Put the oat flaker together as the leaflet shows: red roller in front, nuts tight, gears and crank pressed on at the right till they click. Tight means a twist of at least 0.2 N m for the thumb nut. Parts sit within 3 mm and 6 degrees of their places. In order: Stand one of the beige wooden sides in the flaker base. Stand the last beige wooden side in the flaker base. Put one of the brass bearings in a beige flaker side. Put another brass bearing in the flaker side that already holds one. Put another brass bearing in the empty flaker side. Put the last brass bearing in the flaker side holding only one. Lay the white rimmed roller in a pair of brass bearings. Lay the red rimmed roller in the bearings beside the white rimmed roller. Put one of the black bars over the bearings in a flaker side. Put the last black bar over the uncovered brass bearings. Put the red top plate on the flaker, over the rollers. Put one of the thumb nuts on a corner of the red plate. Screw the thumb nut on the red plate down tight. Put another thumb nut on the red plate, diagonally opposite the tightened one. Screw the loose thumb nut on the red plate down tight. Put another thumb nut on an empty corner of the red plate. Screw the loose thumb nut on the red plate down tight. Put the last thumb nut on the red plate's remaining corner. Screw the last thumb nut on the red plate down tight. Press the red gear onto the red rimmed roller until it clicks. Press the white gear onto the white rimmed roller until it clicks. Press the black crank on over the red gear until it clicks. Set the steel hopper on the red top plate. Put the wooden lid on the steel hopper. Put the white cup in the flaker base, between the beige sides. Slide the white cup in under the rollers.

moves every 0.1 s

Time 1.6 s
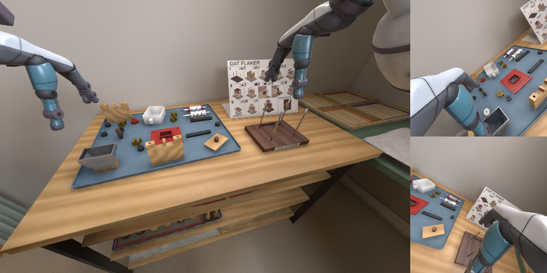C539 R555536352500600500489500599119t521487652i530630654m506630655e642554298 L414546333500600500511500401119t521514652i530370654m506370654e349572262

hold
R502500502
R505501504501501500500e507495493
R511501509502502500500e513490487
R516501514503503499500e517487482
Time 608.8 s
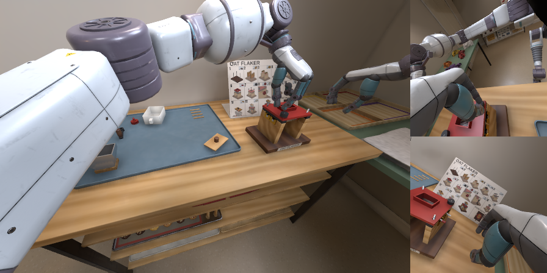C539 R632564377494599510478489597045t522525653i529590655m506591654e673540241 L567556363500600500427499568000t521456653i524428655m509445589e462517321

L502499500500481499500t500505500i499495500e475492500
L502499499500481499500t500501500i500499500
L502499499500481499500t500503500i499497500
L502499499500482499500i500499500
L502500500500482499500t500505500i499495500e480487496
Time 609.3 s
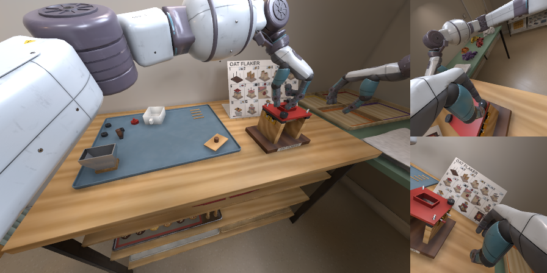C539 R632564377494599510478489597045t522525653i529590655m506591654e673541241 L568556363500600500408499539005t521460653i524424655m509445593e451513320

L502501500500481499500t501501500i500499500
L503501500500481499500t501504500i500496500
L503500500500482499500t500506500i499494500
L503500499501482500500t500509500i499491500e490478492
L503500499501482500500
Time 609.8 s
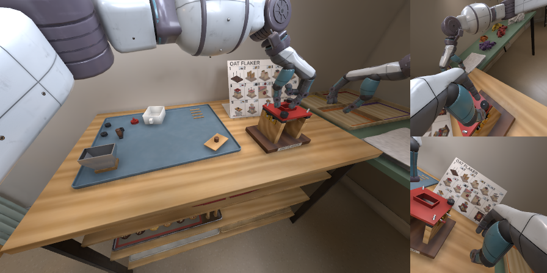C539 R632563377494599510478489597045t522525653i529590655m506591654e673540241 L570556363500600500400500506016t521467653i523417655m509445593e444503317

L503500499501481499500
L502501499500482499500
L502502500500485500500
L503502500500488500500e499491496
L503501500501491500500e498498499
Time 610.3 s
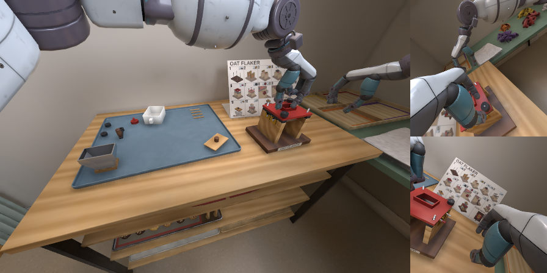C539 R632563377494599510478489597045t522525653i529590655m506591654e673540241 L571556363500600500403500477022t521471653i523413655m509445593e442494313

L501501500501494500500
hold
hold
hold
hold
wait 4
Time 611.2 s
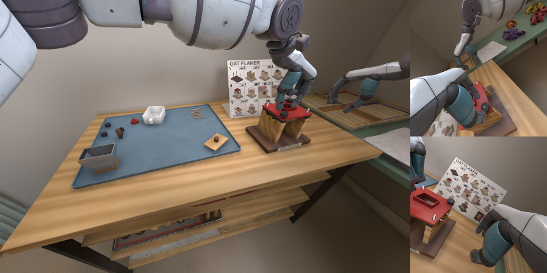C539 R632563377494599510478489597045t522525653i529590655m506591654e673540241 L571557363500600501404500472022t521471653i523413655m509445593e442493313

L500502500
L500503499
L500504498
L500505498
L500506498
